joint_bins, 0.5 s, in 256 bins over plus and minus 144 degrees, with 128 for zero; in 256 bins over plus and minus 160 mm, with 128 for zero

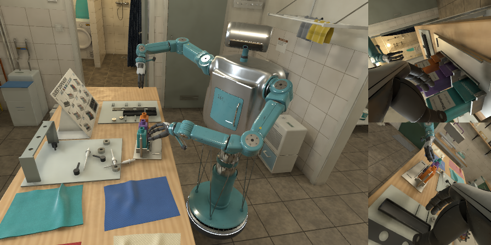R joints 57 105 -62 87 137 -71 -78, 325 -552 193, 0 0 -100, 61 79 0, 53, tips 15 13 124, 21 80 125, 4 81 126. L joints 59 15 -69 82 88 -31 -109, 527 -122 107, 70 -54 -47, 60 80 -2, 53, tips 15 -13 125, 24 -80 126, 7 -81 125. Torso joints 358. Base. Camera 1053 694 740, -58 -64 -49, -77 63 8

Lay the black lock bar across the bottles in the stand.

128 128 128 128 128 128 128 140 128 128 128 128 128 128 128 128 128 130 141 129 146 124 127 140 152 128 130 128 127 127 128 128 126 128 128 128 128 128
